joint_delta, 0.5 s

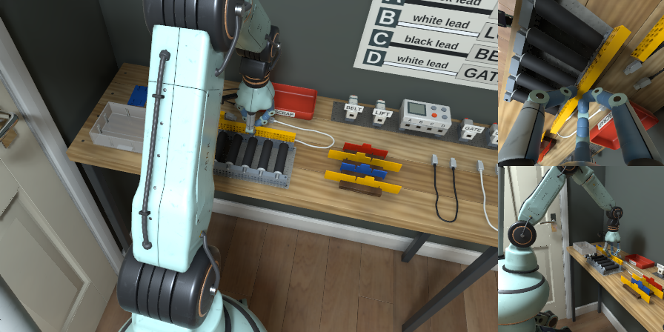R joints 23 21 106 6 43 -8, 414 -186 861, -1 0 -100, 94 -33 -1, 6, tips 0 -14 145, 5 8 143, -5 8 142. Torso joints 195. Base. Camera -276 -68 1612, 60 -10 -80, -12 -99 3

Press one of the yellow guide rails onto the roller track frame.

R499508502501490499524t500530479i472479470m527480472 B500500500
